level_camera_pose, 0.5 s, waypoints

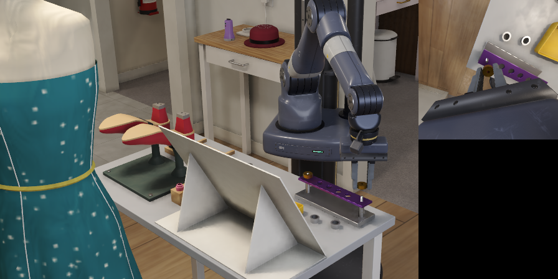R 341 761 1433, 0 100 0, -99 0 12, 24. Camera 1663, -2 40 92, 100 6 0
R585690608500600500401500512024

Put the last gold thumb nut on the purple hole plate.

R585691608500600500401500512000
